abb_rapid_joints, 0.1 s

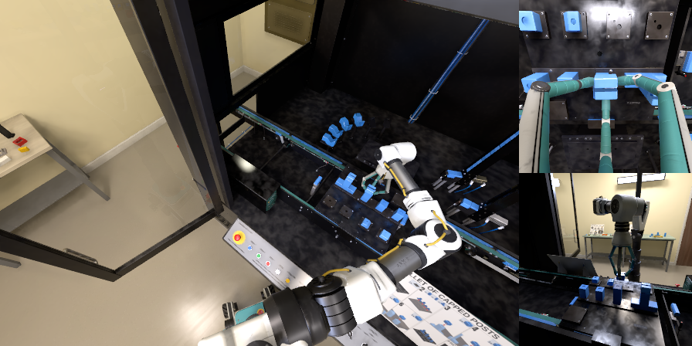R joints 25 86 -29 76 88 -85 -14, 392 -762 301, 1 1 -100, 100 3 1, 35, tips 0 -26 198, 23 13 199, -16 10 197. Torso joints 513. Base. Camera 41 -38 1276, 54 -18 -82, -33 -94 -1
MoveAbsJ [24.9,86.2,-28.6,76.1,87.7,-85.1,-13.7], vmax, fine, tool0;
g_MoveTo 35.2;
Set_thumb [0.0,-25.6,198.4];
Set_index [23.4,13.2,199.1];
Set_middle [-16.4,10.5,197.3];
Set_torso [512.6];
Set_base [0.0,0.0,0.0];

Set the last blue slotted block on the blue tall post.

MoveAbsJ [30.6,79.7,-27.6,67.4,80.2,-89.3,-19.1], vmax, fine, tool0;
g_MoveTo 20.6;
Set_thumb [0.0,-13.6,195.2];
Set_index [8.4,-0.8,193.1];
Set_middle [-9.9,5.9,195.3];
Set_base [0.1,0.0,0.0];
